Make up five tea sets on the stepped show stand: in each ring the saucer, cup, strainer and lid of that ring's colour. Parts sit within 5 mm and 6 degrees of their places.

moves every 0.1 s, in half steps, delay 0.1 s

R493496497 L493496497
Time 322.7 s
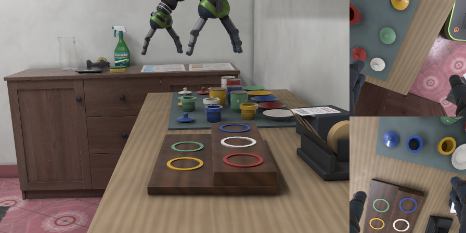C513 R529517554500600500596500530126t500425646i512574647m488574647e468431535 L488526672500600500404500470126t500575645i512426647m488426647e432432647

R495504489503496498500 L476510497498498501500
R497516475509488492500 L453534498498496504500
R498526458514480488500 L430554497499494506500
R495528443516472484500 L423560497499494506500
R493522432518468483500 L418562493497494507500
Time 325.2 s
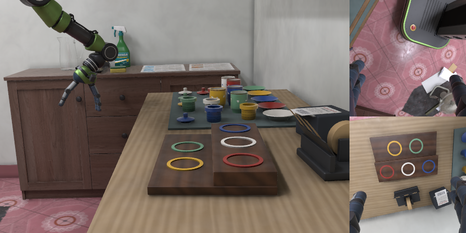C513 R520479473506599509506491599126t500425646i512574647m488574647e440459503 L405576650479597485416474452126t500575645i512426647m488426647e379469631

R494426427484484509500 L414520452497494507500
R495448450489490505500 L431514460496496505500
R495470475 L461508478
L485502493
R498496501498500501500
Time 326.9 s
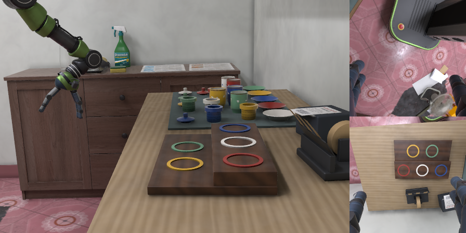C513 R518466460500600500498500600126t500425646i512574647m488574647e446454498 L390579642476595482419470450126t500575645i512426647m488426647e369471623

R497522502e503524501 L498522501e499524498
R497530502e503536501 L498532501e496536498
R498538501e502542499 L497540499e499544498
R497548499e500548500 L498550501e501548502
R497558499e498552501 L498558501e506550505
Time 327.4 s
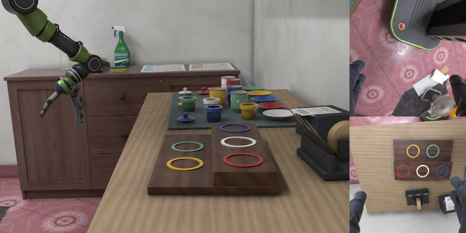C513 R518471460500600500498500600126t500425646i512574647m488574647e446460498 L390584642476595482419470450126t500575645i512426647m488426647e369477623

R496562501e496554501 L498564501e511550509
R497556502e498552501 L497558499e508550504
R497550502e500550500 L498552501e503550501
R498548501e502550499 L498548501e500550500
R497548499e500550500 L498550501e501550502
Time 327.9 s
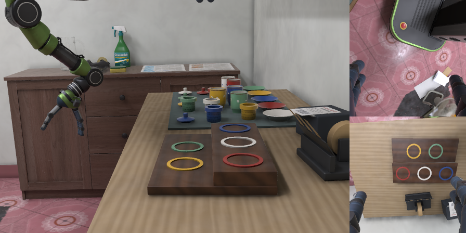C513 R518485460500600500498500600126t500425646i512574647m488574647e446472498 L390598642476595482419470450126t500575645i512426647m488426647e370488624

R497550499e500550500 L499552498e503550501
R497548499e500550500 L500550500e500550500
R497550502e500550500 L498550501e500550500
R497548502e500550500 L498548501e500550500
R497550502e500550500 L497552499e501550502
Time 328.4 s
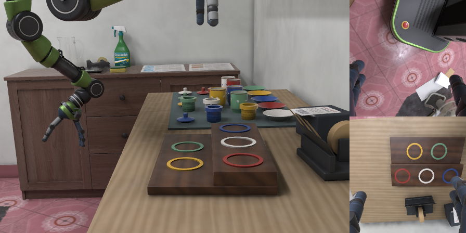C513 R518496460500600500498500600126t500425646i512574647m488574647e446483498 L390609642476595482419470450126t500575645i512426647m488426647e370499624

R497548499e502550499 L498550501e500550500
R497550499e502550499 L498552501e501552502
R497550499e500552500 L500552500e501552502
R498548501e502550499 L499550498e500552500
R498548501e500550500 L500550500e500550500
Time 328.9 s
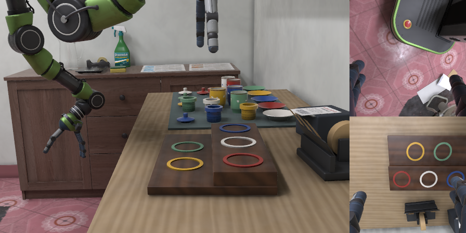C513 R518507460500600500498500600126t500425646i512574647m488574647e446495498 L390619642476595482419470450126t500575645i512426647m488426647e370511624

R498548501e500550500 L498550501e501550502
R498550501e500550500 L498552501e501550502
R497550499e500550500 L498550501e500550500
R497548499e500550500 L498548501e499550498
R496548501e500550500 L498550501e500550500
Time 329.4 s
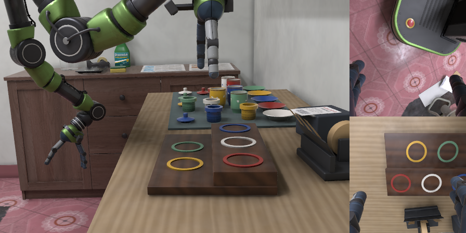C513 R518519460500600500498500600126t500425646i512574647m488574647e446506498 L390632642476595482419470450126t500575645i512426647m488426647e370522624

R497548502e500550500 L497550499e500550500
R498548501e500550500 L500550500e501550502
R498548501e500550500 L500550500e501550502
R498548501e500550500 L500550500e501550502
R498546501e502548499 L498548501e496550498
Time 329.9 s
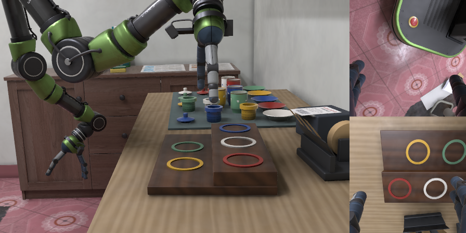C513 R518531460500600500498500600126t500425646i512574647m488574647e446518498 L390643642476595482419470450126t500575645i512426647m488426647e370534624

R497538499e504548499 L498540501e490552492
R497528499e506538498 L497530499e490544492
R497516499e504524499 L497518499e494528495
hold
R498502501
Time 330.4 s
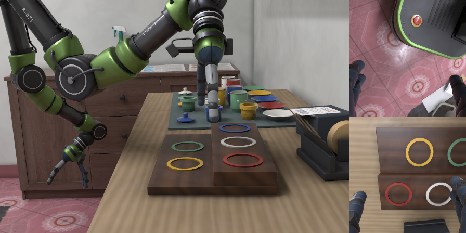C513 R518539460500600500498500600126t500425646i512574647m488574647e446527498 L390651642476595482419470450126t500575645i512426647m488426647e368544623

L500502500
hold
hold
hold
B501501501
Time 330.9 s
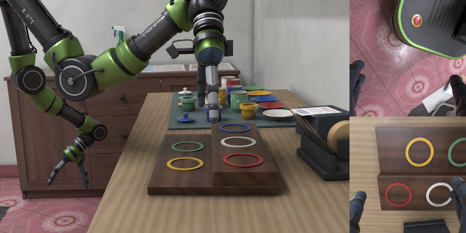C513 R518539460500600500498500600126t500425646i512574647m488574647e446527498 L390652642476595482419470450126t500575645i512426647m488426647e368544623

L498500501 B505505506
B513513516
B521522527
B528531536
B534538544
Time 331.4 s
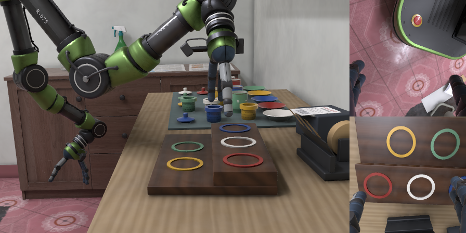C513 R528539478500600501492500600126t500425646i512574647m488574647e453527509 L389652652477595481422470445126t500575645i512426647m488426647e369544631

B539543550
B542546553
B542547555
B541546555
B539544552
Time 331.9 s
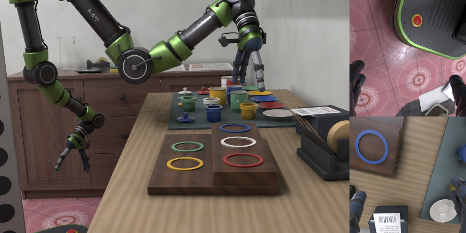C513 R552539537500600500474500597126t500425646i512574647m488574647e472527557 L384652684481595476433470433126t500575645i512426647m488426647e367544661

B535539546
B530533539
B524526531
B517517521
B508508510
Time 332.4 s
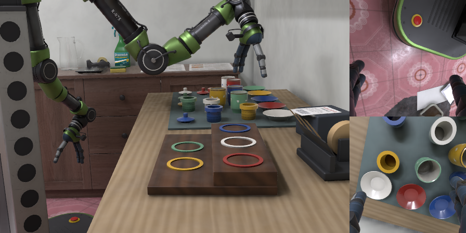C513 R563539598500600499458501591126t500425646i512574647m488574647e481527601 L372652713486595473445470422126t500575645i512426647m488426647e360544685

hold
hold
hold
hold
hold
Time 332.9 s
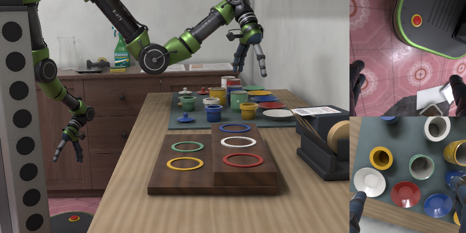C513 R563539600500600500457500590126t500425646i512574647m488574647e482527605 L372652713486595474446470421126t500575645i512426647m488426647e360544688

hold
hold
hold
hold
hold
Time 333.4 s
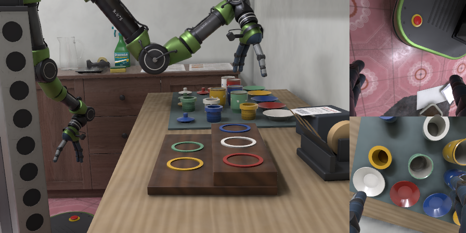C513 R563539600500600500457500590126t500425646i512574647m488574647e482527605 L372652714486595473446470421126t500575645i512426647m488426647e360544688

hold
R511506502500492500500t500505500i500495500m500495500
R526514506500484500500
R543526509500476500500t500504500i500496500m500496500
R555532513500470500500t500504500i500496500m500496500
R562538516500466500500t500503501i500498501m500498501
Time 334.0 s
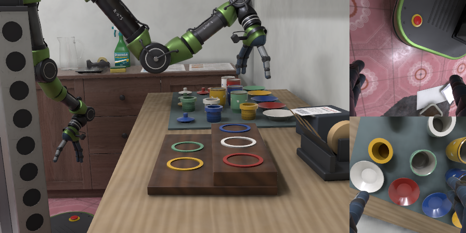C513 R567542601500600500450500587122t500430646i512569647m488569647e483526605 L372652714486595473446470421126t500575645i512426647m488426647e360544688

R563538515502464499500t500512503i500491502m500491502
R557534512501468497500t500503500i500498500m500498500
R546528510501474497500t500510501i500492501m500492501
R526516506501484497500t500496498i500503498m500503498
Rt500503500i500498500m500498500
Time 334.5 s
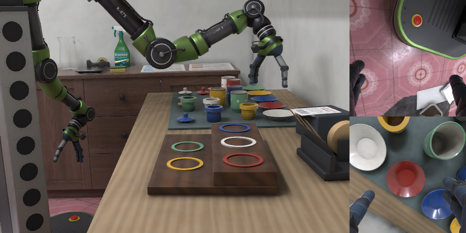C513 R580549604499600500432500573108t500438647i512562648m488562648e488523606 L372652714486595473446470421126t500575645i512426647m488426647e360544688

Rt500494498i500504498m500504498
Ri500503499m500503499
Rt500495499
R497502499
R498522501
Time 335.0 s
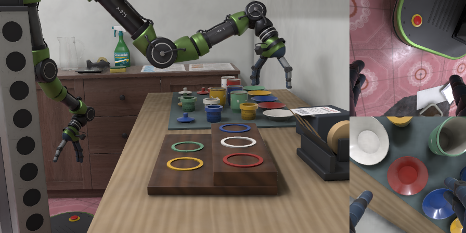C513 R582551605500600500428500570113t500435646i512564647m488564647e488522606 L372652714486595473446470421126t500575645i512426647m488426647e360544688

R497546499
R497562499
R499566498
R499560498
R497552499
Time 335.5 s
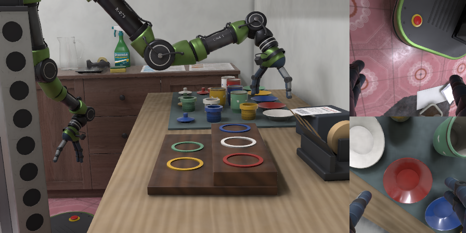C513 R582561605500600500428500570114t500434646i512565647m488565647e486524605 L372652714486595473446470421126t500575645i512426647m488426647e360544688

R497538499
R498526501
hold
R497504499
hold
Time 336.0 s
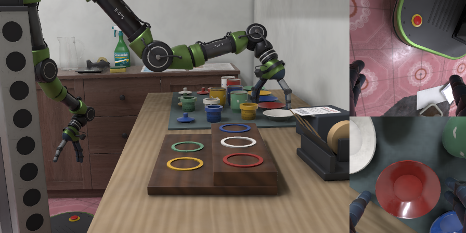C513 R582570605500600500428500570114t500434646i512565647m488565647e485525605 L372652714486595473446470421126t500575645i512426647m488426647e360544688

R497498499
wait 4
R500496500
hold
hold
R498498501
hold
hold
Rt500508500i500491500m500491500
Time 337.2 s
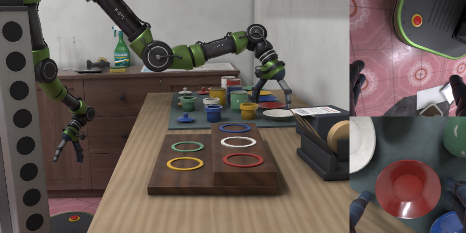C513 R583570605500600500428500570114t500434646i512565647m488565647e485525605 L372652714486595473446470421126t500575645i512426647m488426647e360544688

Rt500512500i500488500m500488500
Rt500511500i500488500m500488500
Rt500501500i500499500m500499500
Rt500505501i500495501m500496501
Rt500512501i500490501m500491501
Rt500517501i500487501m500487501
Rt500516500
R496486498t500516500i500486500m500487500
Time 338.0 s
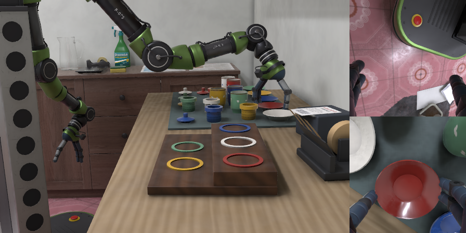C513 R583570605500600500428500570092t500445646i512554647m488553647e485525605 L372652714486595473446470421126t500575645i512426647m488426647e360544688

R495464496
R494438487
R490414475500504500500
R483408451500508500500
R474412426500512500500
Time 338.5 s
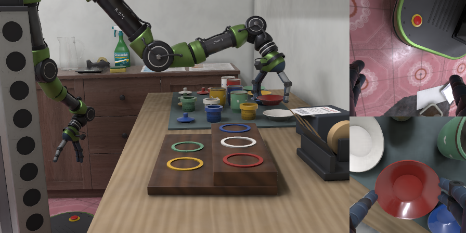C513 R582563604500600500428500570091t500445646i512553647m488553647e486525605 L372652714486595473446470421126t500575645i512426647m488426647e360544688

R466430404500514500500
R460450389500516500500
R459470380498518501500
R459486376498520501500
R459496376498520501500
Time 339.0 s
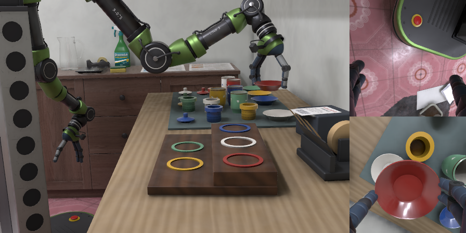C513 R575547582501600500437500578091t500445646i512553647m488552647e485526597 L372652714486595473446470421126t500575645i512426647m488426647e360544688

R457500377500520500500
R457502377500520500500
R457502377500520500500
R457502374500520500500
R457502374498520501500t500515499i500488500m500487500
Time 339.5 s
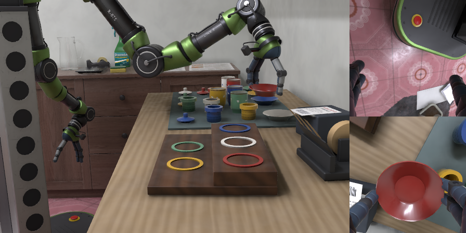C513 R567547554500600500450500586082t500450646i512548647m488549647e481528586 L372652714486595473446470421126t500575645i512426647m488426647e360544688

R456504375498520501500t500511499i500493500m500492500
R457504377500518500500t500508500i500495500m500494500
R457502377499518498500t500506500i500498500m500497500
R459502376499520498500t500504500i500499500m500498500
R457502377497520499500t500503500i500499500m500499500
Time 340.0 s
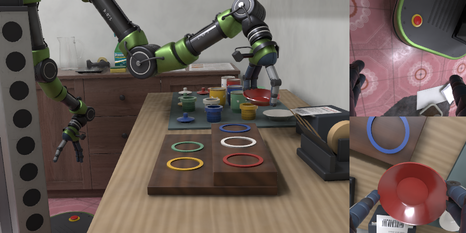C513 R558548526500600501463499593081t500449646i512547646m488547646e479527575 L372652714486595473446470421126t500575645i512426647m488426647e360544688

R457504377498520501500i500499500
R456502375500520500500t500502500m500499500
R457502374499520498500i500500501
R459502376499520498500
R457502377497518499500t500501500
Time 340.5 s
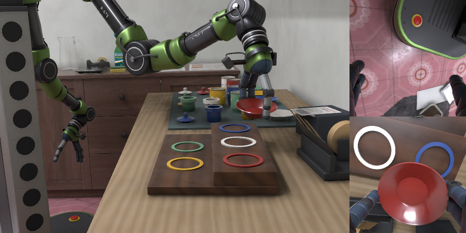C513 R550550501500600501476499597083t500448645i512548646m488549646e478522562 L372652714486595473446470421126t500575645i512426647m488426647e360544688

R457502377498518501500i500499500m500499500
R456502375500520500500
R458502378499520498500
R459502383499518498500
R462502395497516499500
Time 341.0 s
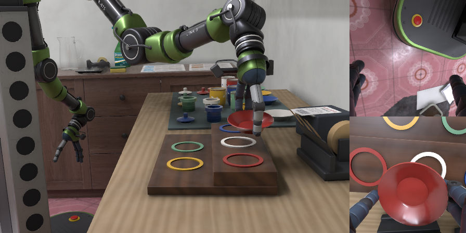C513 R540551470500600501493499600084t500448645i512549647m488549646e479512547 L372652714486595473446470421126t500575645i512426647m488426647e360544688

R469500412497514499500
R478498440497510499500
R487496467
hold
hold
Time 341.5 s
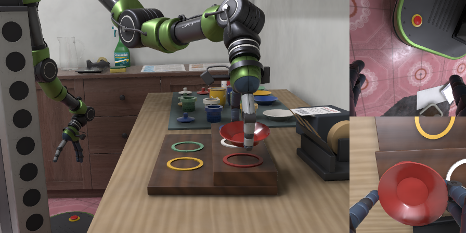C513 R535552452500600500502500600084t500448645i512549647m488549646e480500536 L372652714486595474446470421126t500575645i512426647m488426647e360544688

hold
R495522496
R490542492
R490546492
R495534496
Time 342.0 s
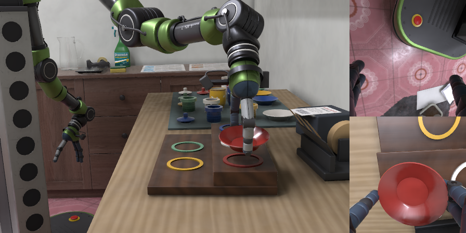C513 R534555451500600500502500600084t500448645i512549647m488549646e479500536 L372652714486595473446470421126t500575645i512426647m488426647e360544688

R497520499
R498510501
hold
hold
hold
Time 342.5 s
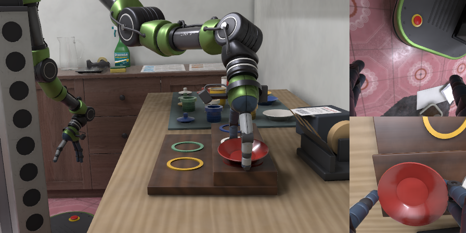C513 R534560450500600500502500600084t500448645i512549647m488549646e479499535 L372652714486595473446470421126t500575645i512426647m488426647e360544688

hold
Rt500501500
Rm500499500
Rt500499500i500501500m500501500
Rt500498500i500503500m500502500
Rt500496500i500504500m500504500
Rt500495500i500505500m500505500
Rt500489500i500511500m500513500
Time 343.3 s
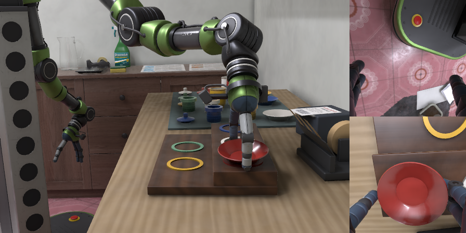C513 R534561450500600499502501600090t500445645i512552647m488552646e479500535 L372652714486595473446470421126t500575645i512426647m488426647e360544688

Rt500490500i500512500m500513500
Rm500509500
hold
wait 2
R497494507
R498486511
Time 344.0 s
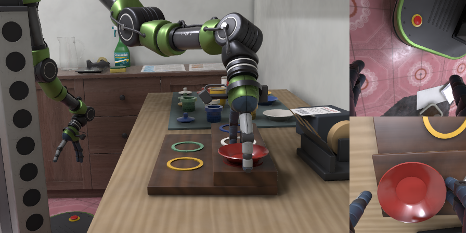C513 R534561450500600500502500600114t500434645i512565647m488565646e479499535 L372652714486595473446470421126t500575645i512426647m488426647e360544688

R501470516
R506452523502498499500
R515440543502494499500
R525440568502492499500
R534450593501488502500
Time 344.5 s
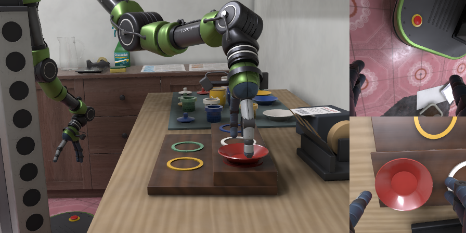C513 R535553455501600500501500600114t500434645i512565647m488565646e479503538 L372652714486595474446470421126t500575645i512426647m488426647e360544688

R541460610501486502500
R545474619501484502500
R547482623503484501500
R547490623503484501500
R546492624502484499500
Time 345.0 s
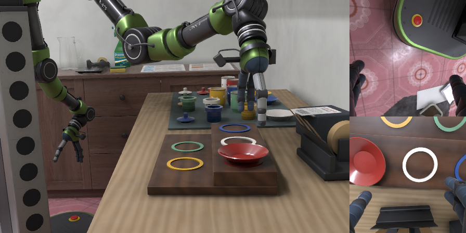C513 R544545478500600500490500600114t500434645i512565647m488565646e480514551 L372652714486595474446470421126t500575645i512426647m488426647e360544688

R546496624500484500500
R546496624500484500500
R549496624501484502500
R547494623503484501500
R546494624502484499500
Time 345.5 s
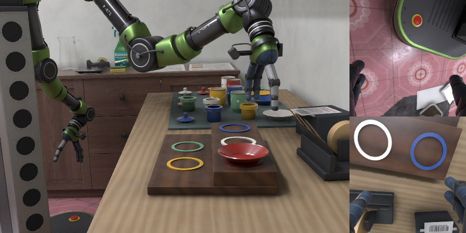C513 R555545506500600500478500598114t500434645i512565647m488565646e482520565 L372652714486595473446470421126t500575645i512426647m488426647e360544688

R546496624502484499500
R546496624500484500500
R547494623500484500500
R546496624500484500500
R546496624502484499500
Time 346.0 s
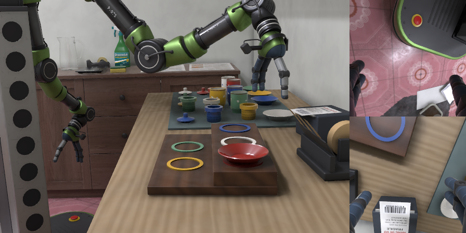C513 R565544531500600500467500595114t500434645i512565647m488565646e485522577 L372652714486595473446470421126t500575645i512426647m488426647e360544688

R546500624502484499500
R547502623502484499500
R545508619500486500500
R541516610500486500500
R531526588502488499500
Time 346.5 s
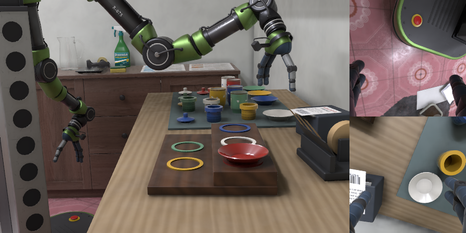C513 R576544559500600500456500590114t500434645i512565647m488565646e490521589 L372652714486595473446470421126t500575645i512426647m488426647e360544688

R523534562502492499500
R511526534
hold
hold
hold
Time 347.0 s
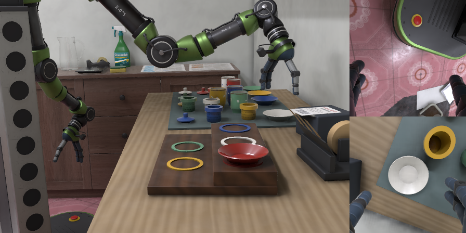C513 R582550575500600500450500587114t500434645i512565647m488565646e491521594 L372652714486595473446470421126t500575645i512426647m488426647e360544688

hold
R497524499
R496550501
R496568501
R496568501500500500500
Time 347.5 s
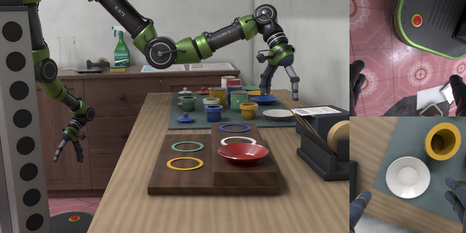C513 R582556575500600500450500587114t500434645i512565647m488565646e490522594 L372652714486595473446470421126t500575645i512426647m488426647e360544688

R496562501
R496554501
R497538499
R497526499
hold
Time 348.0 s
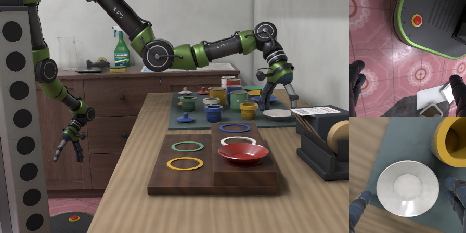C513 R582569575500600500450499587114t500434645i512565647m488565646e487524594 L372652714486595473446470421126t500575645i512426647m488426647e360544688

R497504499
hold
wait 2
Rt500509500i500492500m500491500
Rt500513500i500489500m500487500
Rt500512500i500489500m500488500
